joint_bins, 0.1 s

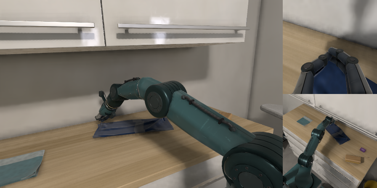R joints -38 22 61 41 10 30 76, 763 275 30, 68 29 -67, 39 -92 0, 0, tips 0 -2 121, 10 3 123, -10 4 123. Torso joints 601. Camera 34 369 317, 89 -38 -24, -40 -91 -5

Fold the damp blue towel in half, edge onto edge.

128 127 129 128 128 127 128 0 128 128 128 128 128 128 128 128 128 128
